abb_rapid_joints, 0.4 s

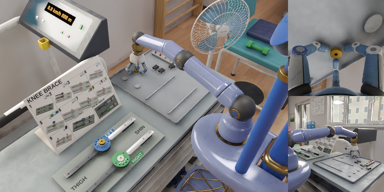R joints 7 74 1 29 -1 71 -20, 738 -81 8, 10 -2 -99, 97 23 9, 43, tips 0 -29 133, 26 15 133, -25 14 133. Torso joints 538. Base. Camera -133 888 1138, 44 -53 -72, -76 -65 1
MoveAbsJ [7.0,73.8,1.2,29.4,-1.4,70.8,-19.8], vmax, fine, tool0;
g_MoveTo 42.7;
Set_thumb [0.0,-29.3,132.7];
Set_index [25.5,15.0,132.6];
Set_middle [-25.4,14.3,132.8];
Set_torso [538.3];
Set_base [0.0,0.0,0.0];

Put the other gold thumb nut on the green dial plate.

g_MoveTo 33.7;
Set_thumb [0.0,-24.4,130.8];
Set_index [19.5,11.5,129.9];
Set_middle [-19.7,11.6,130.1];
Set_base [-0.1,0.0,0.0];
